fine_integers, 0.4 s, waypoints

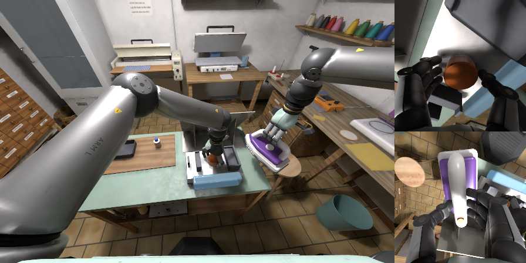R 516 -340 278, 0 0 -100, -51 86 0, 22, tips 0 -21 145, 23 18 146, 0 18 146, -23 18 146. L 525 -92 97, 0 0 -100, -84 -55 0, 71, tips 0 45 145, 23 -43 147, 0 -44 147, -23 -43 147. Base. Camera 138 -4 706, 70 0 -71, -1 -100 0
51581,-34024,27774,8289,-30286,-41,2179,0,-2134,14471,2303,1815,14631,0,1815,14629,-2303,1816,14628,52498,-9157,9686,-27649,14893,-28,7066,0,4476,14484,2303,-4274,14660,0,-4360,14686,-2303,-4336,14678,0,0,0

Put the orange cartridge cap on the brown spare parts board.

51534,-33995,28134,8295,-30293,-27,669,0,927,12976,2303,165,13994,0,169,13998,-2303,170,13994,52474,-9135,9665,-27642,14879,57,6593,0,4126,14484,2303,-3924,14660,0,-4010,14686,-2303,-3986,14678,-2,8,3
